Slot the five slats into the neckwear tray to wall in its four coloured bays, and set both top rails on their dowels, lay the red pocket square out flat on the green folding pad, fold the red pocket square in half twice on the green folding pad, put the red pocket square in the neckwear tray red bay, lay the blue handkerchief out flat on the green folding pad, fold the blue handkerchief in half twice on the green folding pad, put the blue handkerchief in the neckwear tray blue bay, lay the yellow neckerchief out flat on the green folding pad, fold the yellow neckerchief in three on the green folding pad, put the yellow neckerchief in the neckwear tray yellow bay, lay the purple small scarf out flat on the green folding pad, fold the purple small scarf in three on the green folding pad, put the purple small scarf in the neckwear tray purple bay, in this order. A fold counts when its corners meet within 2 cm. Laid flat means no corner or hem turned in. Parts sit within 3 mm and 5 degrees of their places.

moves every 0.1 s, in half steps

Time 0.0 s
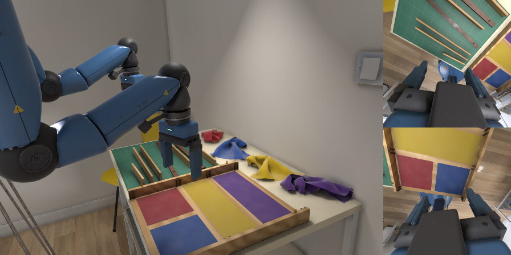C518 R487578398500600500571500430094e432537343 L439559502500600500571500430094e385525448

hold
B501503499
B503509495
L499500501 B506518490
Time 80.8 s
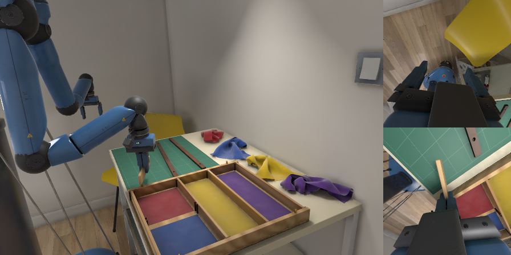C518 R451606456500600501600500493007e384570418 L340600633499600501600501502094e344562556

R525498455500530500500
R523500456499530499500
R523500456499530499500
R525500455499530501500
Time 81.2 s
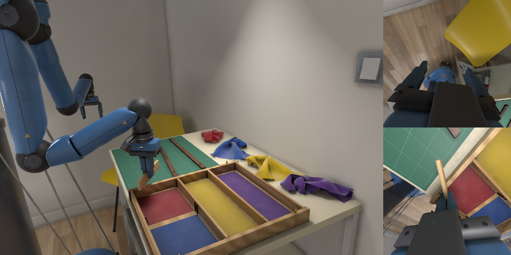C518 R456606446500600501596500470007e384570419 L340600633499600501600501502094e344562556

R525500455499530501500
R525500455499530499500
R525498455499530499500
R523498454500530500500
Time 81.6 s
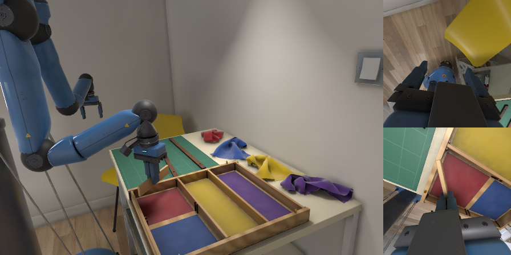C518 R462606436500600501586500449007e386570420 L340600633499600501600501502094e344562556

R522500455500532500500
R523500456499532499500
R525498455499530499500
R525498455500530500500
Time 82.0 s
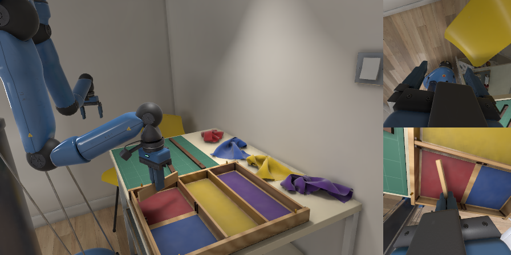C518 R466606427501600501574500432007e389570421 L340600633499600501600501502094e344562556

R525500458500530500500
R525500455499530501500
R525498455499530501500
R523498456499528499500
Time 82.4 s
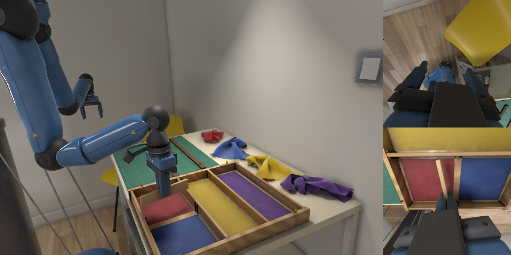C518 R472606416500600501554501416007e395570421 L340600633499600501600501502094e344562556

R521502459499526499500
R515508468500522500500
R510512480500514500500
R507514490499508499500
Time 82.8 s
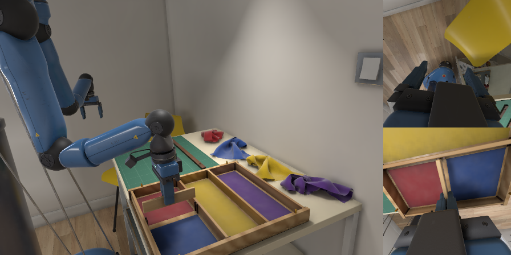C518 R475608410500600501542500409007e398570420 L340600633499600501600501502094e344562556

R503516497
R500514500500500500500
R500510500
hold
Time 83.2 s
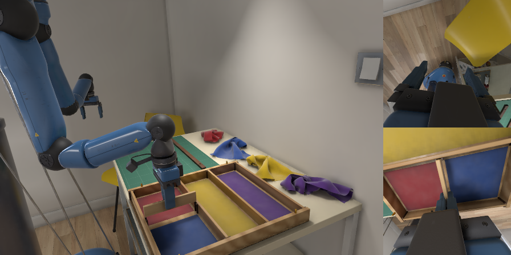C518 R476611410501600500540500409007e398570420 L340600633499600501600501502094e344562556

hold
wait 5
R500502500
R501504501
R502504504
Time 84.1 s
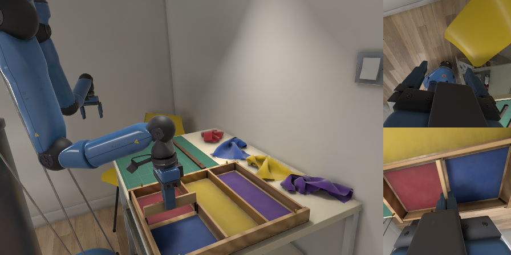C518 R476612410501600500540500409007e398570420 L340600633499600501600501502094e344562556

R500504503
R500504500
hold
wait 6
R500500500
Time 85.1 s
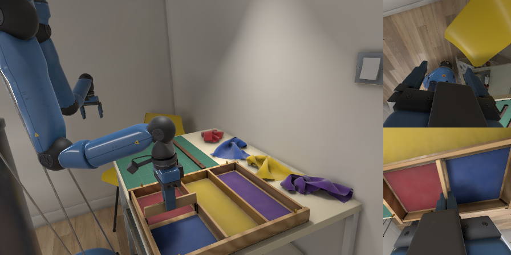C518 R476612410501600500540500409007e398570420 L340600633499600501600501502094e344562556

R500502500
R500504500
R500506500
R500508500
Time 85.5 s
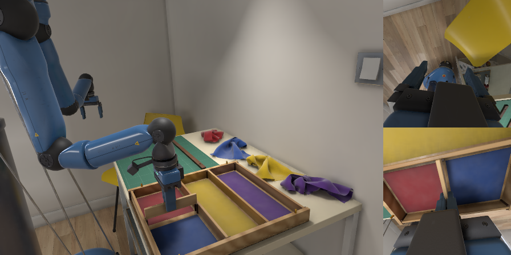C518 R476614410501600500541500409007e398570420 L340600633499600501600501502094e344562556

R500510500
R500510500
R500508500
R500508500
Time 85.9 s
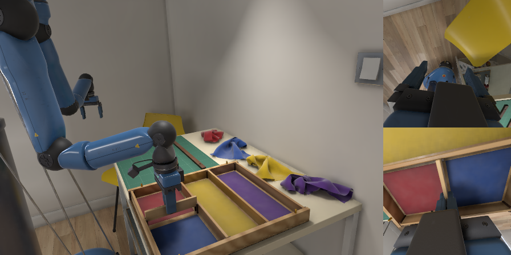C518 R476616410501600500540500409007e397570420 L340600633499600501600501502094e344562556

R499510499
R499510499
R500510500
R500510500
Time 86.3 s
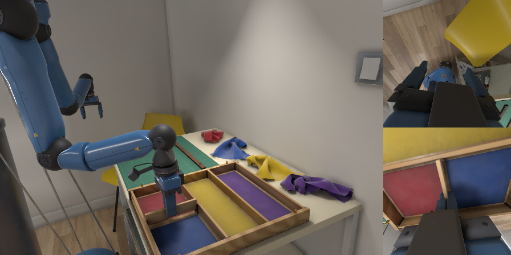C518 R476618410501600500540500409007e397570420 L340600633499600501600501502094e344562556

R500510500
R500510500
R500508500
R500508500
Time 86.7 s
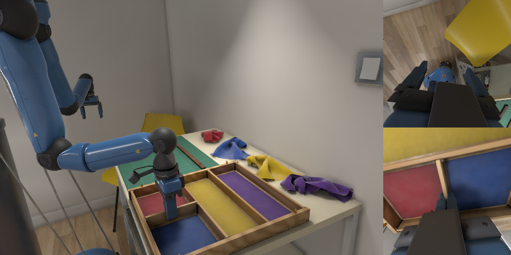C518 R476620410501600500540500409007e397570420 L340600633499600501600501502094e344562556

R500510500
R500508500
R500506500
R500500500
hold
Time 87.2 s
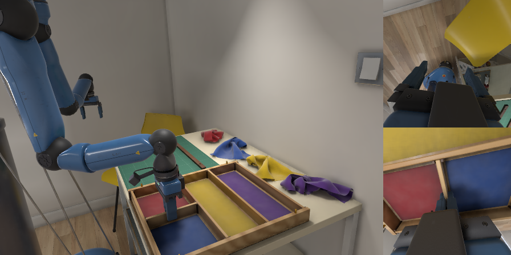C518 R476621410501600500540500409007e397570420 L340600633499600501600501502094e344562556

hold
hold
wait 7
R500500500500500500517
hold
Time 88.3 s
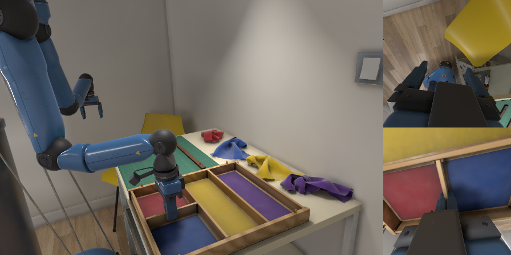C518 R476621410501600500540500409007e397570420 L340600633499600501600501502094e344562556

hold
hold
hold
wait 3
R500488500
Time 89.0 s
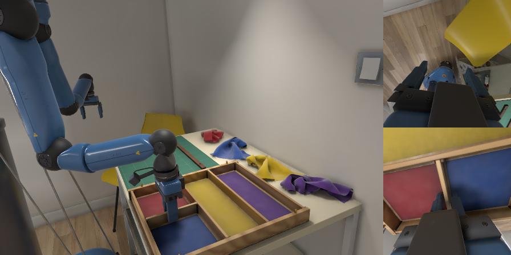C518 R476621410501600500540500409024e397570420 L340600633499600501600501502094e344562556

R500476500
R500466500
R501458499
R501454501500498500500
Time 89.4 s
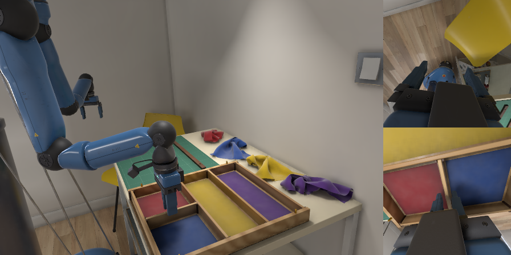C518 R476614410501600500540500409024e398570420 L340600633499600501600501502094e344562556

R499454507500496500500
R497464521500488500500
R495478538500480500500
R494488554500474500500
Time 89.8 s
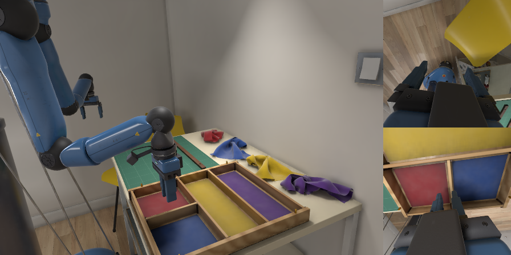C518 R476607414501600500547500411024e398570421 L340600633499600501600501502094e344562556

R496496564500470500500
R496500567501470501500
R495500565501468501516
R495498565500468500500
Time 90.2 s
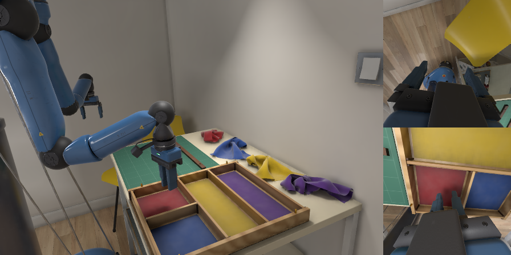C518 R474606429501600500568500426024e398570422 L340600633499600501600501502094e344562556

R495500568500468500500
R495500568501468501500
R496500567501468501500
R496500567500468500500
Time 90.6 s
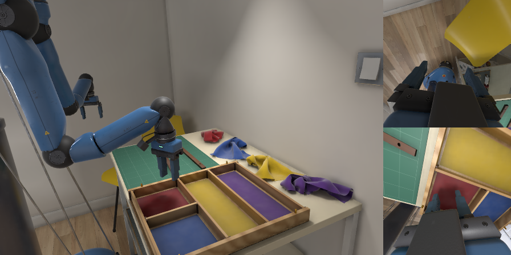C518 R474606442500600500582500443040e400569424 L340600633499600501600501502094e344562556

R495500565500468500500
R495500565501468501500
R495500565501468501500
R493500567501468499500
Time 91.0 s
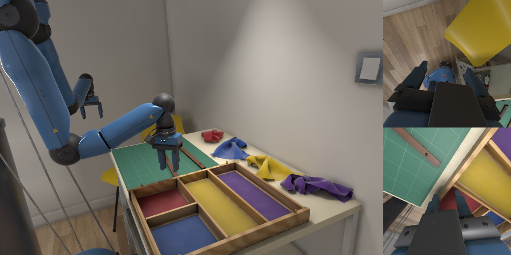C518 R472606459500600499595500467040e403569427 L340600633499600501600501502094e344563556

R495498568501470499500
R493500570501470501500
R494504573501468501500
R491508575500468500500
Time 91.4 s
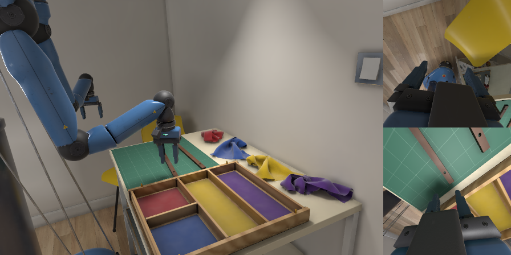C518 R471607475500600500600500491040e407568432 L340600633499600501600501502094e344562556

R490510580500468500500
R488512581503468500500
R488512581503468500500
R489512571500472500500
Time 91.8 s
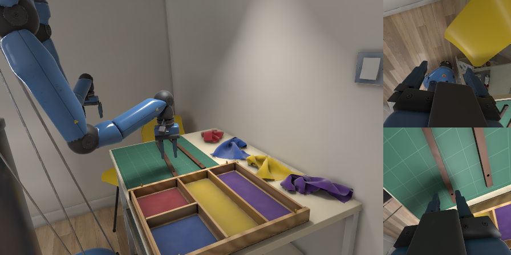C518 R469609490500600500599500513040e411566440 L340600633499600501600501502094e344563556

R490510559500478500500
R492508544503484500500
R496504531503488500500
R497502516500492500500
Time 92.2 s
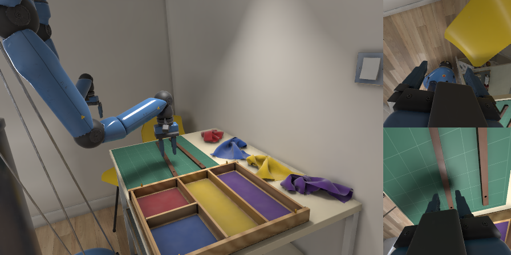C518 R467611503500600500596500529040e413564445 L340600633499600501600501502094e344563556

R499500504500498500500
hold
hold
hold
hold
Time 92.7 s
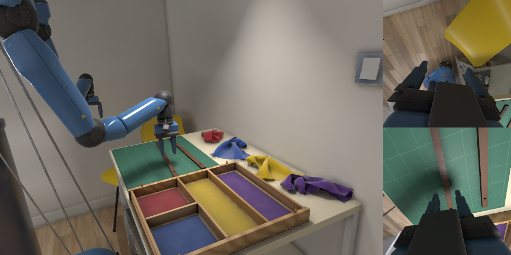C518 R467611504500600500595500530040e413564446 L340600633499600501600501502094e344562556

hold
R500504500
R500512500
R499518501
R497522500
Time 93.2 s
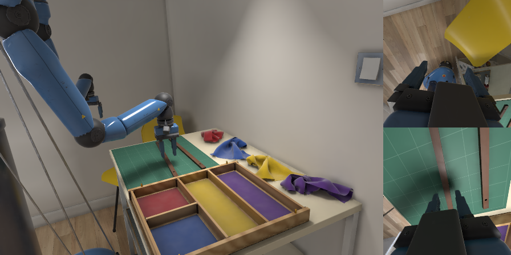C518 R467614504500600500595500530040e413564446 L340600633499600501600501502094e344562556

R497524500
R500526500
R500528500
R500526500
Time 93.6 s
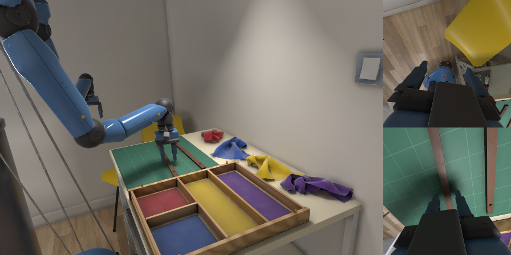C518 R467619504500600500595500530040e413564446 L340600633499600501600501502094e344562556

R499522501
R499518501
R500514500501500499500
R500510500
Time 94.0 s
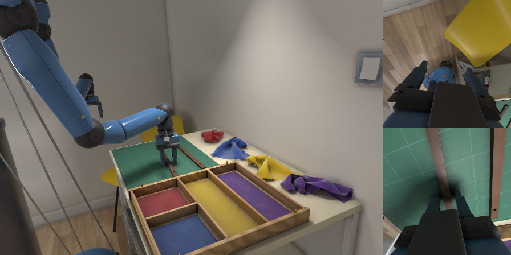C518 R467624504500600500595500530040e412564445 L340600633499600501600501502094e344562556

R500506500
hold
hold
R500502500500500500460
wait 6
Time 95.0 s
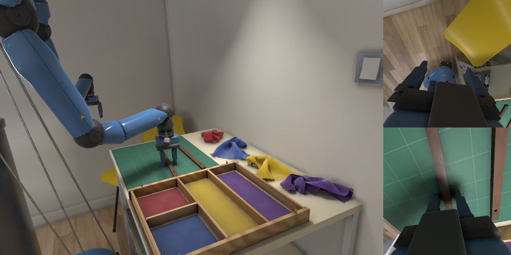C518 R467625504500600500595500530040e412564445 L340600633499600501600501502094e344562556

hold
hold
hold
hold
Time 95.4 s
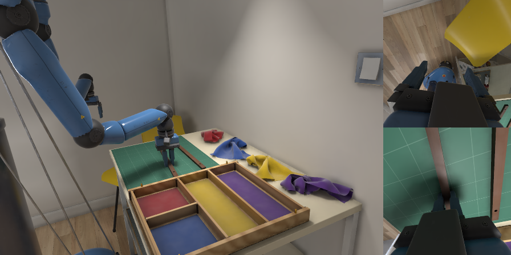C518 R466625504500600500595500530017e412564445 L340600633499600501600501502094e344562556

hold
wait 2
R500490500
R500478500
R500466500
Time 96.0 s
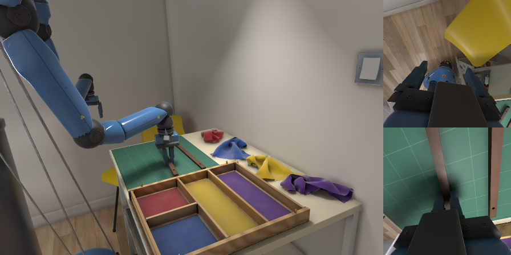C518 R467622504501600500595499530017e412564445 L341600633499600501600501502094e344563556

R500458500
R500450500
R500448497
R505456486500504500500
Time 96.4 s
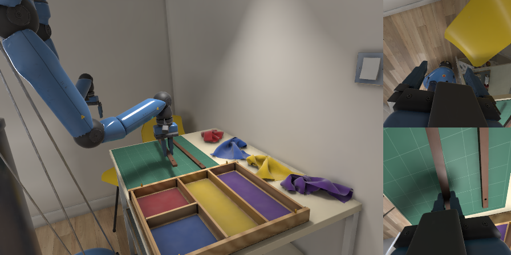C518 R467611504501600501595499530017e412564445 L340600633499600501600501502094e344562556

R510464471500510500500
R515476451499516501500
R519488431499522501500
R523494418500526500500
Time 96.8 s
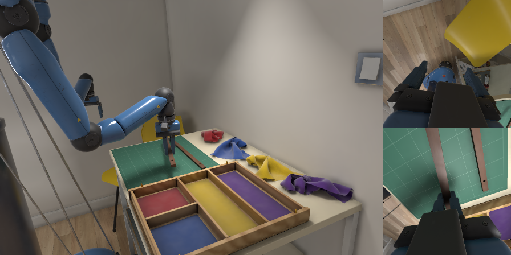C518 R470607491500600500599500516017e412565441 L340600633499600501600501502094e344562556

R526496415500528500500
R524498414500528500500
R526498415500528500500
R526496415499528499500
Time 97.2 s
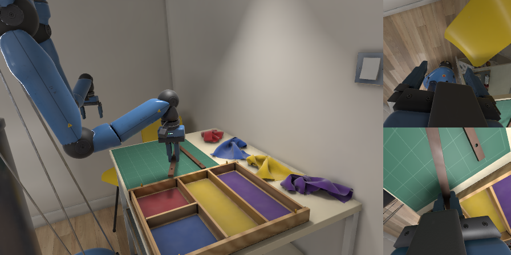C518 R476606472500600501600500494017e409567433 L340600633499600501600501502094e344562556

R526496415499526499500
R527496414500526500500
R526498415499528501500
R526498415497528500500
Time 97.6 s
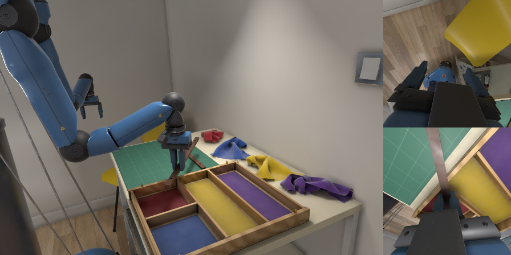C518 R482605453500600500596500474017e409568428 L340600633499600501600501502094e344562556

R526496415499528499500
R526496415500528500500
R529496415500526500500
R527498417499526499500
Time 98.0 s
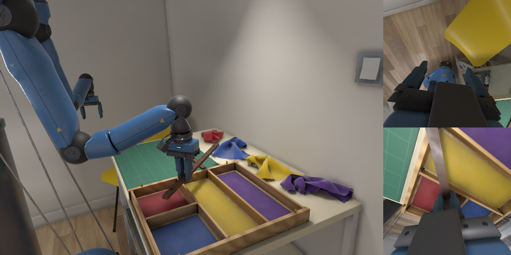C518 R487605437500600501590500456017e411568425 L340600633499600501600501502094e344562556

R524500417499528499500
R523500415500528500500
R523500415500526500500
R524500414499526499500
